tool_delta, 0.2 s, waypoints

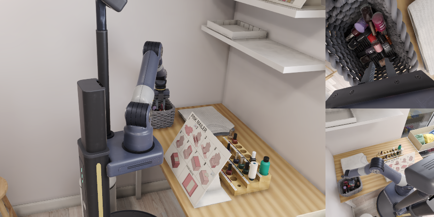R 25 916 1908, 4 100 -1, 99 -3 10, 31. Base. Camera 1034, 2 44 90, 100 -4 0

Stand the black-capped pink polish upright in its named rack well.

R493502501491491487494 B500500500
